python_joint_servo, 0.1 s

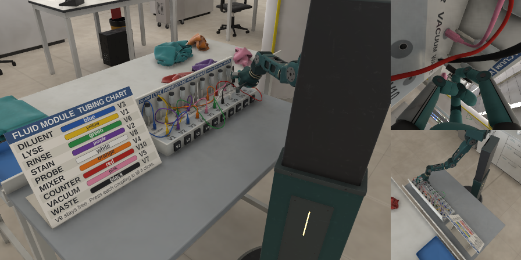R joints -44 28 61 7 -62 -13, 509 468 989, 52 76 -38, 23 30 92, 12, tips 0 26 102, 7 4 149, -7 4 149. Torso joints 835. Base. Camera -898 16 1625, 76 36 -54, 43 -90 0
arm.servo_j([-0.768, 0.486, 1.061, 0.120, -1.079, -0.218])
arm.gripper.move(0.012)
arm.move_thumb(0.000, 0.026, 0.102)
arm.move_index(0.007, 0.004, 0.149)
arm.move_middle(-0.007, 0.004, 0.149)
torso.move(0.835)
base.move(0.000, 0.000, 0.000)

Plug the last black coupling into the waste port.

arm.servo_j([-0.720, 0.485, 1.146, 0.183, -1.184, -0.363])
arm.gripper.move(0.000)
arm.move_index(-0.003, -0.001, 0.143)
arm.move_middle(0.003, -0.001, 0.142)
base.move(0.000, 0.000, -0.001)
